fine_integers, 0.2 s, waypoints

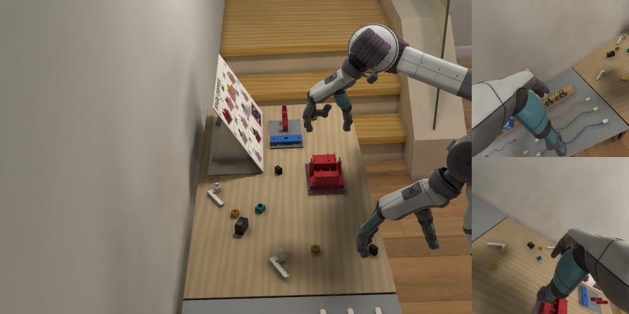R 710 -111 322, -1 -1 -100, 100 -7 -1, 58, tips 22 2 153, 22 106 154, 8 55 93. L 613 432 349, 0 0 -100, -100 0 0, 119, tips 21 14 152, 30 -130 154, 6 -130 154. Base. Camera 872 1467 1257, 5 -84 -54, -100 -2 -7
70965,-11122,32196,-22928,-21415,199,5755,2173,222,15345,2168,10574,15442,809,5460,9279,61332,43193,34932,22217,-22212,-30,11900,2137,1350,15194,2995,-12958,15361,581,-13009,15449,0,0,0

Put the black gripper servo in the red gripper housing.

76528,-10046,31811,-23501,-20865,21,4344,2169,1311,15344,2165,9475,15442,807,5460,9269,61383,43202,34955,22217,-22211,0,11900,2136,1350,15194,2995,-12958,15361,581,-13009,15449,-14,48,4
